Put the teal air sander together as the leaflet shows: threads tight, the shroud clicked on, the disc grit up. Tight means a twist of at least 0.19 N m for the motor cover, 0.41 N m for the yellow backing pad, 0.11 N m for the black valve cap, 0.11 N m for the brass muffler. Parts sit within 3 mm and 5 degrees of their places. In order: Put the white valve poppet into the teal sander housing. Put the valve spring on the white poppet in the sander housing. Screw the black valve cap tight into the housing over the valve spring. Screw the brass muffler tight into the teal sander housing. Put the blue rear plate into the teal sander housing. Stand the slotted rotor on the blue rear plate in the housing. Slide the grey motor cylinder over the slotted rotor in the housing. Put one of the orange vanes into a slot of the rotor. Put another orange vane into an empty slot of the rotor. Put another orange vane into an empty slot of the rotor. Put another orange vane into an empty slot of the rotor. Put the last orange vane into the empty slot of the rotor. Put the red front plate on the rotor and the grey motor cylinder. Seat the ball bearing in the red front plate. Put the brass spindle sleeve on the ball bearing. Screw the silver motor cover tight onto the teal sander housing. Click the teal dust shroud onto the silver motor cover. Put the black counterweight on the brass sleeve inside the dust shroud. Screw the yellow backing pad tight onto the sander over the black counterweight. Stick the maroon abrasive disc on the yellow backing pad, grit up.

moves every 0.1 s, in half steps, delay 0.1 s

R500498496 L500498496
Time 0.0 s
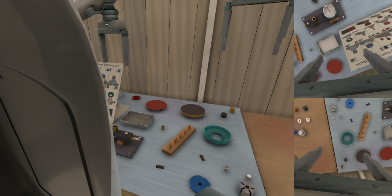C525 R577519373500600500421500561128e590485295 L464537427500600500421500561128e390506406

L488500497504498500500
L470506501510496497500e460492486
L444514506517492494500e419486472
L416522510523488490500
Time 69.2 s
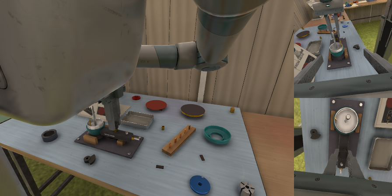C525 R467587375501600500541500591026e552520378 L416575387584541464461499408128e315480385

R501498498500580500500
R501498498500600500500
R501498498503610499500
R501498498503612499500
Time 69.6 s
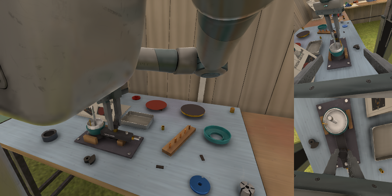C525 R467588375501600499573500569026e552525375 L416575387584541464461499408128e315480385

R501498498503614499500
R501498498502614501500
R501498498502616501500
R501498498502616501500
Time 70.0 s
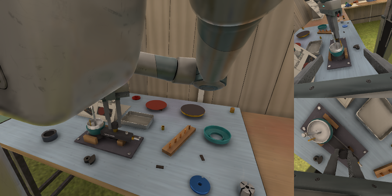C525 R467588375501600500599499516026e550534369 L416575387584541464461499408128e315480385

R501498498500616500500
R501498498500614500500
R501498498500614500500
R501498498502614501500
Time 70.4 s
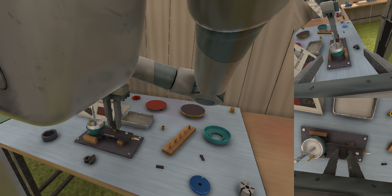C525 R467588375500600499590499457026e548543362 L416575387584541464461499408128e315480385

R501498498502616501500
R501498498502600501500
R501498498500568500500
R501498498500536500500
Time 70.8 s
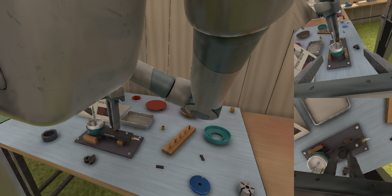C525 R467588375500600500552500415026e543551355 L416575387584541464461499408128e315480385

hold
hold
hold
hold
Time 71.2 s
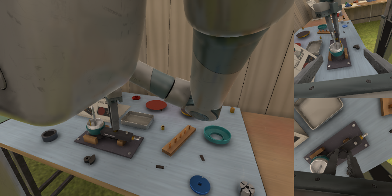C525 R467588375500600500543499410026e543552354 L416575387584541464461499408128e315480385

R501498498500500500515
hold
hold
hold
hold
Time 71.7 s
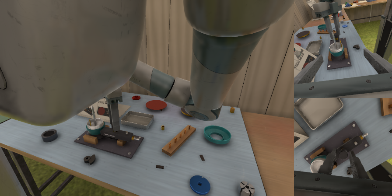C525 R467587375500600499543499410041e543552354 L416575387584541464461499408128e315480385

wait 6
R501498496500488500500
R501498496500464500500
R501498496500440500500
R501500498500422500500
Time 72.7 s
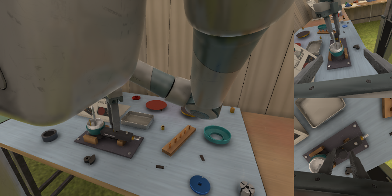C525 R467587375501600499551499414041e543551355 L416575387584541464461499408128e315480385

R501500498500416500500
R501498498499412502500
R501498496499412502500
R503498497499412502500
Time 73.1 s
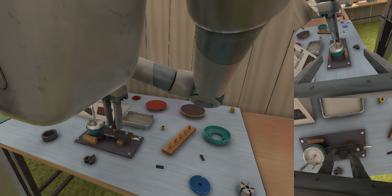C525 R467588375501600500583499444041e547545361 L416576387584541464461499408128e315480385

R503498497500412500500
R503498499500412500500
R501498498500412500500
R499498497498412499500
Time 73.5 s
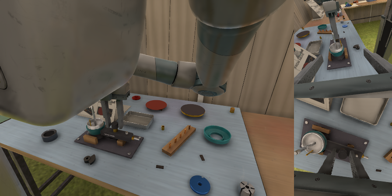C525 R468588375501600500599499487041e550538367 L416575387584541464461499408128e315480385

R499498497497414501500
R501498498497414501500
R503498497499412502500
R501498496500412500500
